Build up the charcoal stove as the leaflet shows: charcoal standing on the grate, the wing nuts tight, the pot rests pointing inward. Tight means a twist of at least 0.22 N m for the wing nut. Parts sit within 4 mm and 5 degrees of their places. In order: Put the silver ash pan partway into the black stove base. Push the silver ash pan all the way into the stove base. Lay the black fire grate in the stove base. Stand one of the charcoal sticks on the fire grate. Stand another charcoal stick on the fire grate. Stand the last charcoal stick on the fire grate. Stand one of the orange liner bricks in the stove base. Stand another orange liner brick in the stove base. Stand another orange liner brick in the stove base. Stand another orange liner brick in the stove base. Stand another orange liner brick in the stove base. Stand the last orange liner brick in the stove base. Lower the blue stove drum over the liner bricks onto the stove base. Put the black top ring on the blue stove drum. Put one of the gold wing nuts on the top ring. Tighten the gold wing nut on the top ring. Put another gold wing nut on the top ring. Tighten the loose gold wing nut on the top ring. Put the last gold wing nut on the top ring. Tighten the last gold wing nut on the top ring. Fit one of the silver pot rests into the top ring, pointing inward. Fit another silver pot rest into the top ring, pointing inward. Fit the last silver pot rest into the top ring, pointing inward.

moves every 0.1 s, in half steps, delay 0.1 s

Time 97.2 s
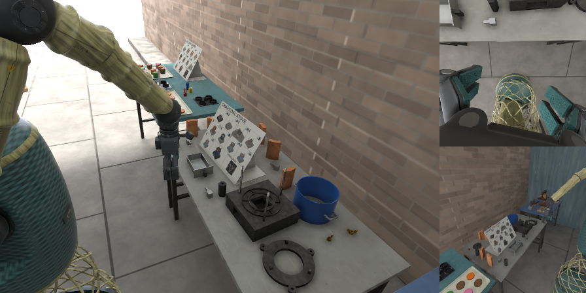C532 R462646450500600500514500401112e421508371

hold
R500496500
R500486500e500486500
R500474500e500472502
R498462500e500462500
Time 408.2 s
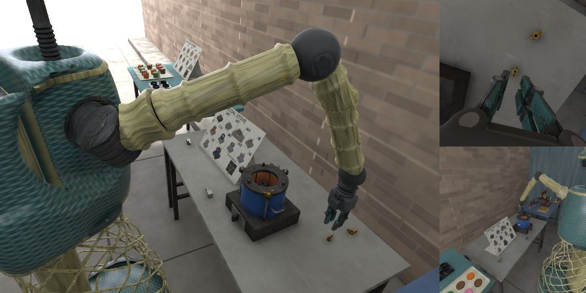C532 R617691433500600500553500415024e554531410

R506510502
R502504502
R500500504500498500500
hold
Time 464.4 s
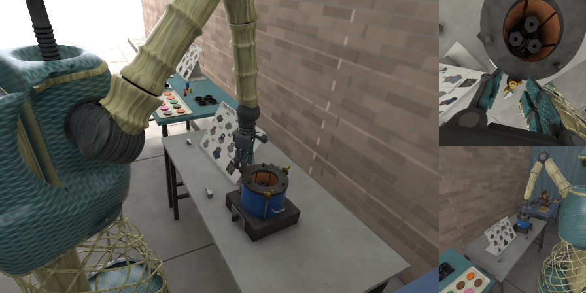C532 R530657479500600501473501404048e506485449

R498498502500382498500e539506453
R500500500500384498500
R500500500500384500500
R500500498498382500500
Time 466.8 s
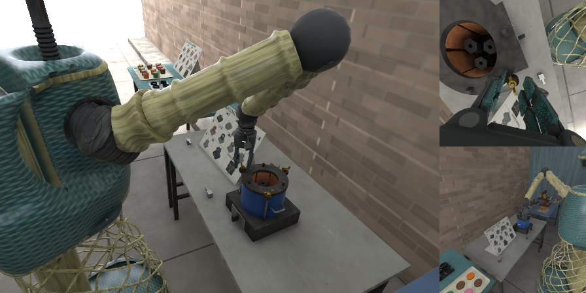C532 R529657479501600501402500520024e549520390

hold
R498498502500528500500
R500498500500570500500e492486510
R498498500500596500500
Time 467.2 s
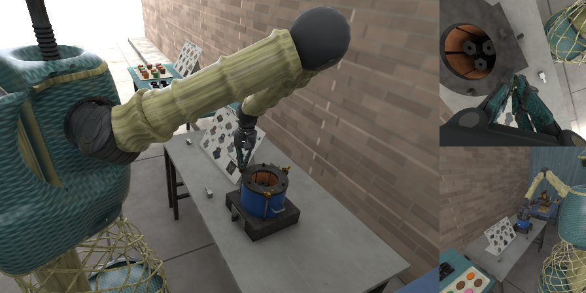C532 R530657479500600501409500542010e548519392

R498498500500602500500e488478518
R498498502500604502500
R498500502500602502500e486474524
R500500500500602500500e484472528
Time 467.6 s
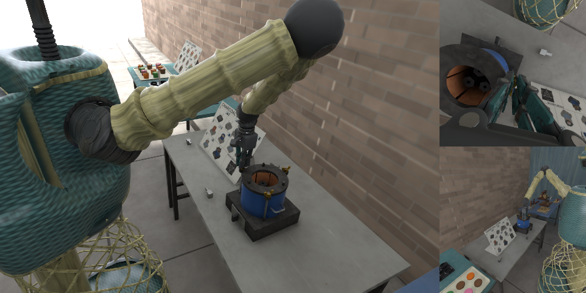C532 R529657479500600500465500594009e545513396

R498500500500604500500
R498498502500608500500e478466534
R498498502500608500500
R500500500500606500500e471464540
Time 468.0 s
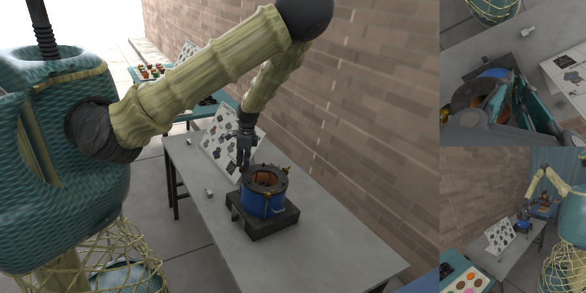C532 R529657479500600500534500594009e542508402

R500498500500608500500
R500498500500610500500e461460551
R498500500500612500500
R498500500500616500500
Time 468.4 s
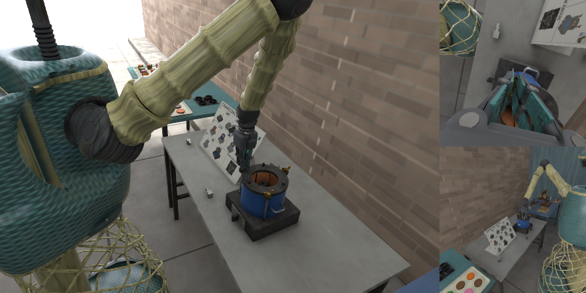C532 R529657479500600501596500528009e532497415

R498500500500616500500e449462569
R498498500500618502500
R500498500500618502500
R500500500500618500500
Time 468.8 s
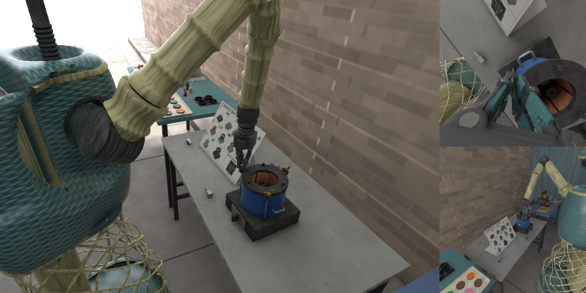C532 R530658479500600501582501443009e520490430

R498500502500616500500
R498498502500618500500
R500498500500618502500
R500500500500616502500e467494542
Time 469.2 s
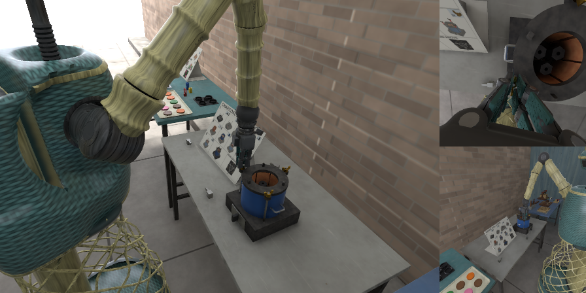C532 R530657479500600501506501400009e509486444

R500500502500616500500
R500500502500616500500
R500500502500616500500
R500500500500616500500e472500534
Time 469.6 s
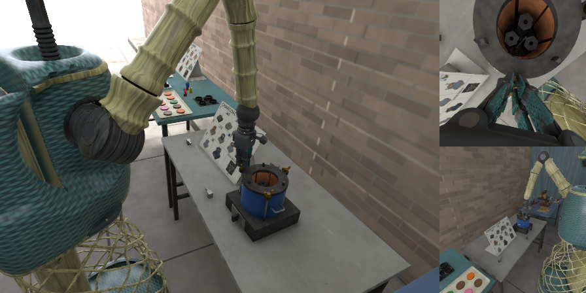C532 R529658479500600500434501424009e504486452

R500500500500604500500
R500500500502558500500
hold
R500498500500502500500
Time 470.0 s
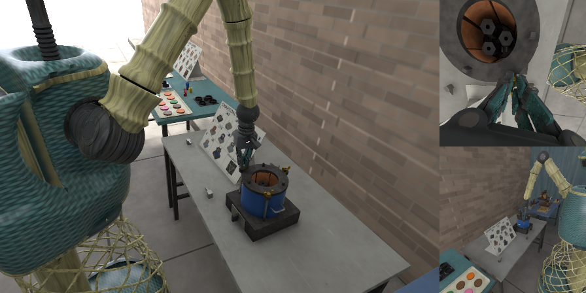C532 R529658479501600501403501474009e499486457

hold
hold
R500500500500448500539
R500500500500400500500
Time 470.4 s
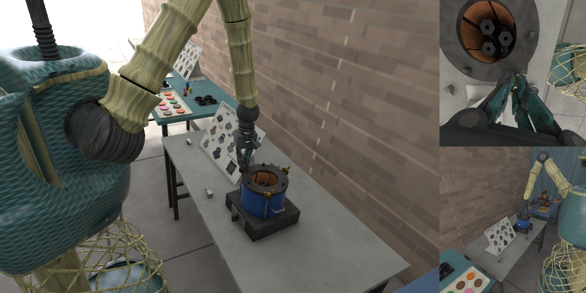C532 R529658479500600501408500461009e500485456

R500500498500382500500
R498500500500382498500
R498500502500384498500
R498500502500384500500e539506455
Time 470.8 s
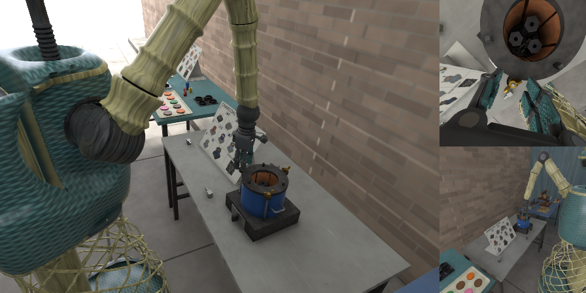C532 R530658479501600501463501407049e505486450

R500500498498384500500
R500500498500384500500e543510447
R498498500500384500500e549514439
R500498500500382498500
